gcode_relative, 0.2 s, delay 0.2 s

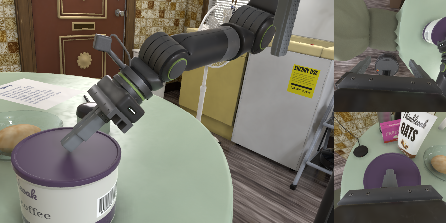R 720 -338 143, 72 -23 -66, -31 -95 0, 0. L 618 -18 345, 0 0 -100, 0 -100 0, 110. Camera 928 44 386, -69 -61 -39, -69 72 10

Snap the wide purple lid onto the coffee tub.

T1 G91 G1 X0.1 Y0.0 Z-1.2
